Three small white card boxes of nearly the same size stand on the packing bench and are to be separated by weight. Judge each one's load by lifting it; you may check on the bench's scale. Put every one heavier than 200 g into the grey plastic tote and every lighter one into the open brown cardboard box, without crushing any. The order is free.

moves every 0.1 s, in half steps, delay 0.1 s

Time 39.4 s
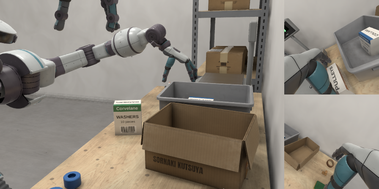C518 R468506412500600500593500463119t521487652i530630654m506630655e392511337 L546584582500600500401500516119t521514652i530371654m506369655e424560640

L500530500
L498520498
L498510500
L500504500
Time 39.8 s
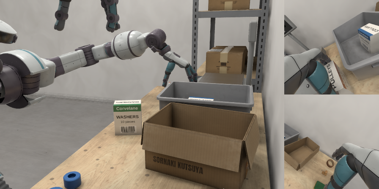C518 R468506412500600500593500463119t521487652i530630654m506630655e392511337 L546589582501600500401500516119t521514652i530370654m506369655e422559641

hold
Lt500492502i500501500m500502500
Lt500489502m500505500
hold
Lt500494500m500505500
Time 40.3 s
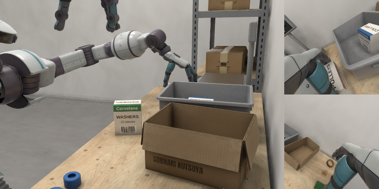C518 R468507412500600500593500463119t521487652i530630654m506630655e392511337 L546589582501600500401501516113t521506653i530373654m506373655e423559641

Lt500501500m500505500
Lt500501500m500505500
Lm500505500
Lt500493501i500501500m500501500
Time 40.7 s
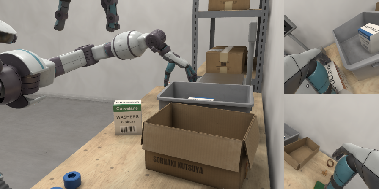C518 R468507412500600500593500463119t521487652i530630654m506630655e392511337 L546589582501600500401501516111t521507653i530374655m506378654e422559641

Lt500491502i500502501
Lt500491501
Lt500491501m500501500
Lt500491501i500503501m500503500
Li500505501m500504500
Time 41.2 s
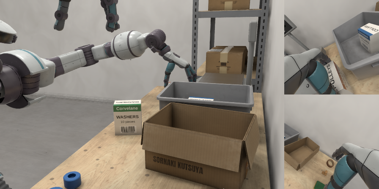C518 R468506412501600500593500463119t521487652i530630654m506630655e392511337 L546589582501600500401500516108t521504653i530374655m506377654e422559641

Lt500490502
hold
Lt500486502i500506502m500506501
hold
Lt500485501i500507502
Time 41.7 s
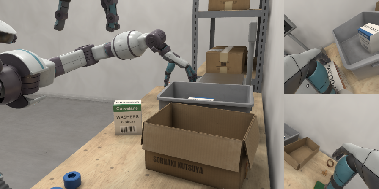C518 R468506412501600500593500463119t521487652i530630654m506630655e392511337 L546589582500600500401500516107t521504654i530375655m506378654e423560641

hold
Lt500483501i499509502m500507500
hold
Lt500481501i500510502
hold
Lt500479501i500510502m500508500
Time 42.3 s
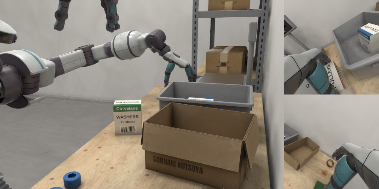C518 R468506412501600500593500463119t521487652i530630654m506630655e392511337 L546589582501600500401501516104t521502653i530377655m506379654e422559641

hold
Lt500477501i500511502m500509500
hold
Lt500475501i500512502
L500496500
L500492500
L502484500
L500474500
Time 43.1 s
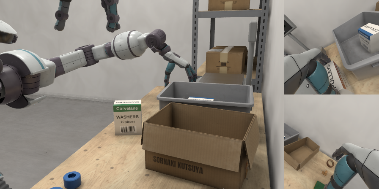C518 R469507412500600500593500463119t521487652i530630654m506630655e392511337 L546588582500600500401500516104t521502653i530378655m506378654e423560641

L498466500
L500460498
L500462498
L500470500
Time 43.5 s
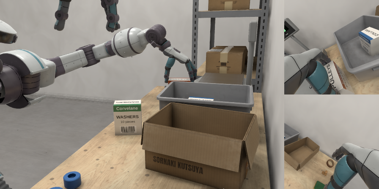C518 R468506412500600500593500463119t521487652i530630654m506630655e392511337 L546581582500600500401500516104t521502653i530378655m506378654e425560640

L500478500
L500486500
hold
L498496500
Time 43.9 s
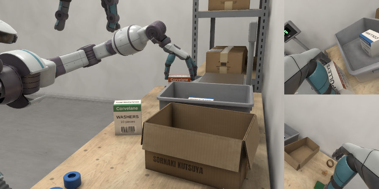C518 R468507412500600500593500463119t521487652i530630654m506630655e392511337 L546579582500600500401500516104t521502653i530378655m506378654e425560640

hold
hold
hold
L500480500
L500462500
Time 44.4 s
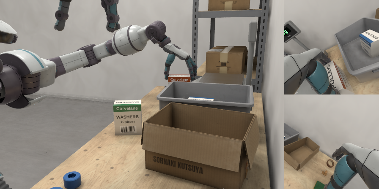C518 R468507412500600500593500463119t521487652i530630654m506630655e392511337 L546578582500600500401500516104t521502653i530378655m506378654e426560640

L500442498
L500428498500502500500
L500414498500504500500
L500410498500506500500
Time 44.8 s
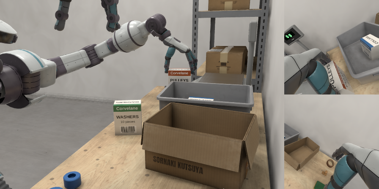C518 R468506412500600500593500463119t521487652i530630654m506630655e392511337 L546566582500600500401500517104t521502653i530378655m506378654e431560637

L501408496500508500500t501475502m500510501
Re500500500 L504410489500508502500e555492470
L510418469502506502500
L513432446502506500500
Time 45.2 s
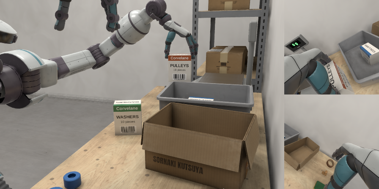C518 R468506412500600500593500463119t521487652i530630654m506630655e392511337 L547548581500600499402500522104t521502654i530377655m506378655e442559631

L519458426502508500500
L523480417502508500500
L524492413500508500500
L522496413500506500500
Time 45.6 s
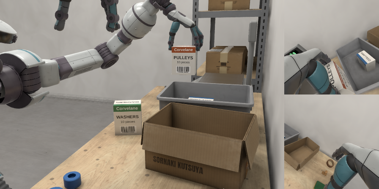C518 R468507412500600500593500463119t521487652i530630654m506630655e392511337 L551540565500600500404500527104t521502654i530377655m506378655e455558621

L520500414500506498500
L520506414500506498500
L520522422500506500500e532502468
L516542433500506500500e519506482
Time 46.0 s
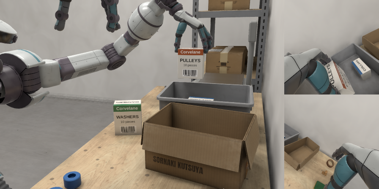C518 R468506412500600500593500463119t521487652i530630654m506630655e392511337 L556542547500600500405500532104t521502654i530377655m506378655e464558613

L510562461
L503578485
L498586500
L497588503
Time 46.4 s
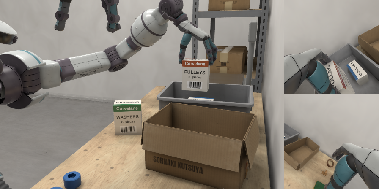C518 R469507412500600500593500463119t521487652i530630654m506630655e392511337 L558556540500600501406500534104t522502654i530377655m506378655e462563616

L498584500
L498582500
L498574500e474510522
L498564502e478504519
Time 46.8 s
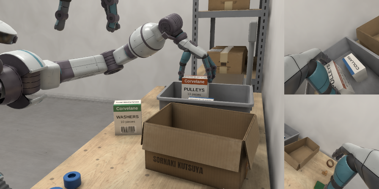C518 R469507412500600500593500463119t521487652i530630654m506630655e392511337 L558575540500600500406500533104t522502654i530377655m506378655e456567621

L498550500
L498542500
L498528498
L498518498
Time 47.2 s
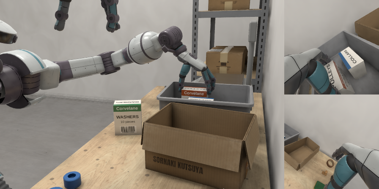C518 R468507412500600500593500463119t521487652i530630654m506630655e392511337 L558586540500600500406500533104t522502654i530377655m506378655e453568623

L498506500
hold
hold
hold
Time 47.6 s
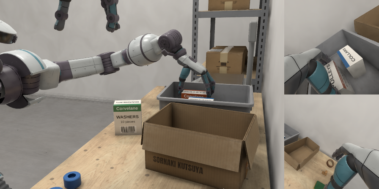C518 R468507412500600500593500463119t521487652i530630654m506630655e392511337 L558587540500600500406500533104t522502654i530377655m506378655e453569623

L500502500t500488501i500506501m500506500
L500502500t499500500i500501500m500501500
Lt500501500i500499500m500499500
hold
Lt500499500i500500501m500499500
Lt500500501i500500501m500499500
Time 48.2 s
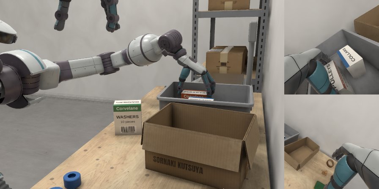C518 R468507412500600500593500463119t521487652i530630654m506630655e392511337 L558588540500600500406500534109t522505653i530374655m506376655e453569623

Lt500502500i500498499m500495500
Lt499508498i500497499m500494500
Lt499510497i499497499
Lt499507498i499496498
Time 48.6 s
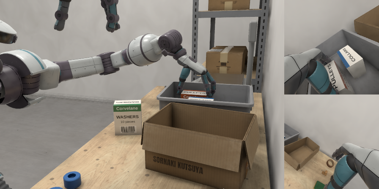C518 R468507412500600500593500463119t521487652i530630654m506630655e392511337 L558588540500600500406500534119t522512652i530372654m506370655e453569623

Lt500502500
L500500500i500499500
Li501497500
hold
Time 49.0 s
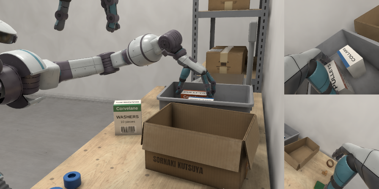C518 R468507412500600500593500463119t521487652i530630654m506630655e392511337 L558588540500600500406500533119t521514652i530371654m506370655e453569623

Li500499500
hold
hold
hold
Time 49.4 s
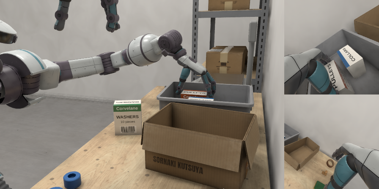C518 R468506412500600500593500463119t521487652i530630654m506630655e392511337 L558588540500600500406500533119t521514652i530370653m506370655e453569623

L500476500
L496450499500502500500t500498501i500502501m500502500
L476426491500512500500t500497501i500504501m500501500
L453420482500522500500t500499500
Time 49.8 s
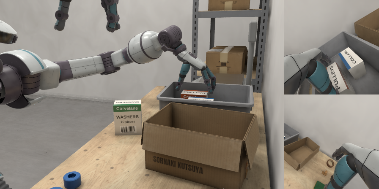C518 R468507412500600500593500463119t521487652i530630654m506630655e392511337 L556579540500600500407500537119t522512652i530373654m506371655e454567622

L433436476500532500500t500499500i500499500
L423462474500536502500t500495502i500499500m500502500
L421484474498538502500t500497501i500496499m500501500
L425496475498538502500t500496501i500501500m500504500
